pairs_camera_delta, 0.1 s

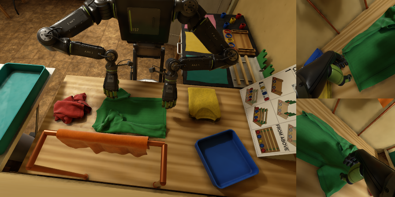R -189 -32 886, -1 52 85, -10 85 -52, 31, tips 15 24 124, 21 70 126, 4 70 125, -13 71 121, -28 73 109. L 96 22 848, 0 51 86, 11 -85 51, 32, tips 15 -23 124, 21 -70 125, 4 -70 125, -12 -71 122, -28 -73 109. Base. Camera 812, 0 -52 -86

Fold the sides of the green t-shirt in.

R: position x=+5 y=-7 z=+1 rotation rx=+0.5 ry=-0.1 rz=+0.0 grip=+1 thumb thumb_x=+0 thumb_y=-1 thumb_z=+0 index index_x=+0 index_y=+1 index_z=+0 middle middle_x=+0 middle_y=+0 middle_z=+0 ring ring_x=+0 ring_y=+1 ring_z=+0 little little_x=+0 little_y=+1 little_z=+0 | L: position x=-1 y=+1 z=+1 rotation rx=+0.0 ry=-0.3 rz=-0.5 grip=+1 thumb thumb_x=+0 thumb_y=+0 thumb_z=+0 index index_x=+0 index_y=+0 index_z=+0 middle middle_x=+0 middle_y=+0 middle_z=+0 ring ring_x=+0 ring_y=+0 ring_z=+0 little little_x=+0 little_y=+0 little_z=+0
